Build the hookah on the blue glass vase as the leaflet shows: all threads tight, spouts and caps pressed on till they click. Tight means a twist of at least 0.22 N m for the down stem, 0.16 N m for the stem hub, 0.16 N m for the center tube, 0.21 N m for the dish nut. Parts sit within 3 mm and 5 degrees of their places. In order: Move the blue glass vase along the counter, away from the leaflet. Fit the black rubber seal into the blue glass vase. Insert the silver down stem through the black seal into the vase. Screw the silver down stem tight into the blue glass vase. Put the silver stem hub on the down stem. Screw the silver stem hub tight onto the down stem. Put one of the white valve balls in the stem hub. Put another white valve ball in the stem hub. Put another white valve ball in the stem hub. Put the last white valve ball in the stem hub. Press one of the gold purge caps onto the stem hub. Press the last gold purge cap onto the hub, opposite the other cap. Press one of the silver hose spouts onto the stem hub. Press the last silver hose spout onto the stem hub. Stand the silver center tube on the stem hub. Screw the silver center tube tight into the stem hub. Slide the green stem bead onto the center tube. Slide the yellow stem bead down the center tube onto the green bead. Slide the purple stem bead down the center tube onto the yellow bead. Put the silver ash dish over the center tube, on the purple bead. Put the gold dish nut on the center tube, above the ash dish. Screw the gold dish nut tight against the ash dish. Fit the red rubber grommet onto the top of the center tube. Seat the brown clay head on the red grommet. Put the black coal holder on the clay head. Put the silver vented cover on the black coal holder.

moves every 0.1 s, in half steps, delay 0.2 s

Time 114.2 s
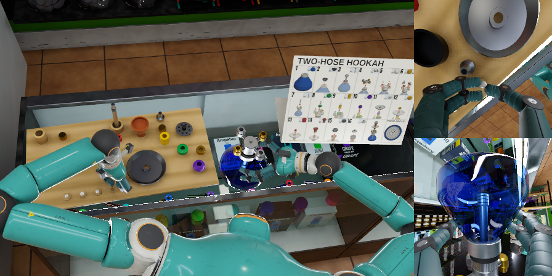C559 R549780404414541528469501405091t500448646i512563647m488549647e657764340 L451790385500600501577500437003t500511630i512489631m488493629e402715332

L591456528500506500500
L593460525
L593460525500504500500e555492597
L592458527500506500500
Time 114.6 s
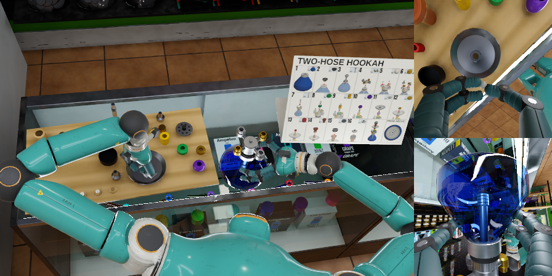C559 R549780404414541528469501405091t500448646i512563647m488549647e657764340 L469779392499600500575500434003t500511630i512489631m488493629e407717353

L594458528501506498500
Rt500519500i500487502 L592460527500506497500
L591460528498506499500
L591460531500506500500
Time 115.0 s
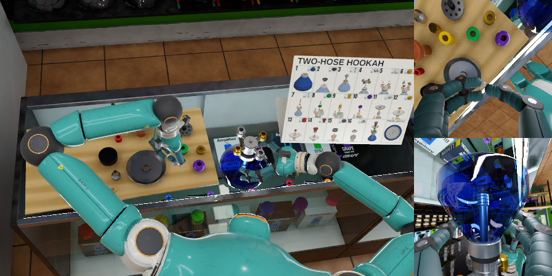C559 R549780404413541528469501405091t500448646i512563647m488549647e657764340 L490769397499600500573501431003t500511630i512489631m488493629e420715373

L591460531500506500500i500504498
L591460531500504500500e588478544
L590460533500504500500
L590466533501506498500
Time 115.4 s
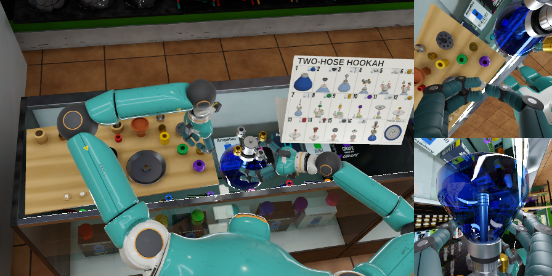C559 R549780404414541528469501405091t500448646i512563647m488549647e657764340 L510760404500600500569500428003t500511630i512489631m488493629e438712387

L593476533501506498500
L584488528
L565504522500502500500
L537512515
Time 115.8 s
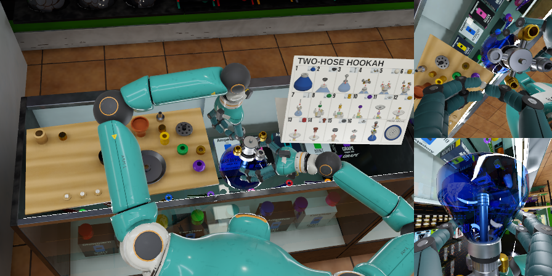C559 R549780404414541528469501405091t500448646i512563647m488549647e657764340 L530753410500600499567500425003t500511630i512489631m488493629e459709394

L515508507
hold
hold
hold
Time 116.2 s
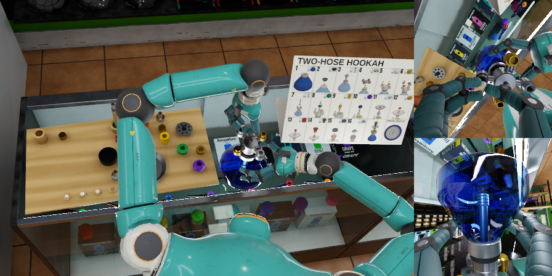C559 R549780404413541528469501405091t500448646i512563647m488549647e657764340 L539754413500600499566500425003t500511630i512489631m488493629e469709397

L497506503501500498500
L495512503
L496514502
L499512502
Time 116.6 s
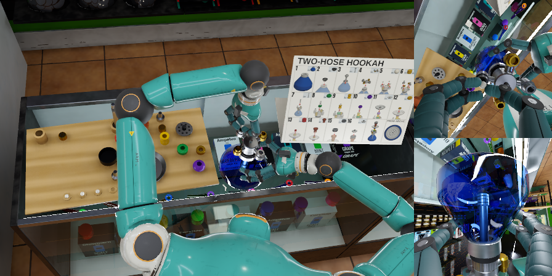C559 R549780404413541528469501405091t500448646i512563647m488549647e657764340 L539754413500600500566500425003t500511630i512489631m488493629e468710397

hold
hold
hold
L500502503t500499500i500502499
